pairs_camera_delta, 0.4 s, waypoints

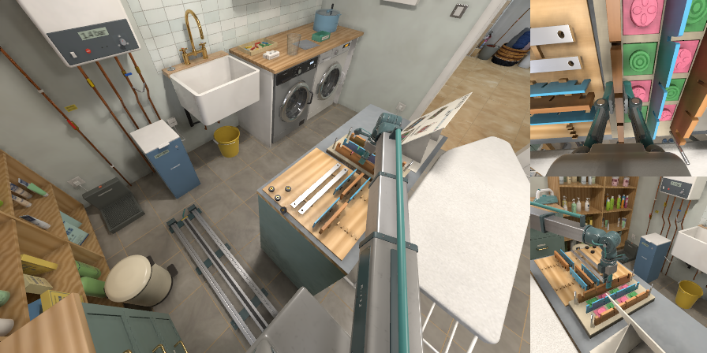R 486 -82 951, -2 58 82, 76 -53 39, 11. Base. Camera 1613, 0 -61 -79

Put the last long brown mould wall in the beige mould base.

position x=+0 y=+3 z=+5 rotation rx=-2.5 ry=+0.5 rz=-0.4 grip=-11 | base forward=+0 left=+0 turn_left=+0.0
